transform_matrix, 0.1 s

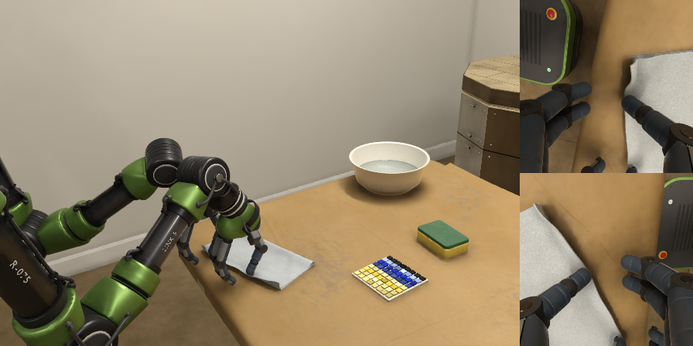R 505 -43 25, -9 -3 -100, -99 -6 9, 30, tips 0 -24 145, 12 23 146, -12 23 147. L 465 65 26, -8 -3 -100, 99 15 -8, 30, tips 0 24 146, 12 -23 146, -12 -23 147. Camera 178 -860 656, 39 82 -43, 89 -46 -7
right matrix: 0.061 -0.994 -0.086 0.505 -0.998 -0.059 -0.030 -0.043 0.025 0.088 -0.996 0.025; gripper: 0.030; thumb: 0.000 -0.024 0.145; index: 0.012 0.023 0.146; middle: -0.012 0.023 0.147
left matrix: -0.147 0.986 -0.079 0.465 0.989 0.146 -0.026 0.065 -0.014 -0.081 -0.997 0.026; gripper: 0.030; thumb: 0.000 0.024 0.146; index: 0.012 -0.023 0.146; middle: -0.012 -0.023 0.147

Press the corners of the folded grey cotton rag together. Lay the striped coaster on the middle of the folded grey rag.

right matrix: 0.061 -0.994 -0.087 0.507 -0.998 -0.059 -0.030 -0.045 0.025 0.088 -0.996 0.025; thumb: 0.000 -0.024 0.146; middle: -0.012 0.024 0.147
left matrix: -0.147 0.986 -0.079 0.466 0.989 0.146 -0.026 0.067 -0.014 -0.081 -0.997 0.026; middle: -0.012 -0.024 0.147
